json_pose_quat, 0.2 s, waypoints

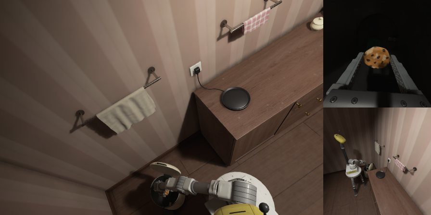R 372 387 276, 0 0 -100, -72 69 0, 64. Camera -9 171 1973, 55 -8 -83, -48 -85 -23
{"arm": {"position": [0.372, 0.387, 0.276], "rotation": [0.001, -0.391, 0.920, 0.001], "gripper": 0.064}}

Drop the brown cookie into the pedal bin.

{"arm": {"position": [0.372, 0.387, 0.256], "gripper": 0.060}}
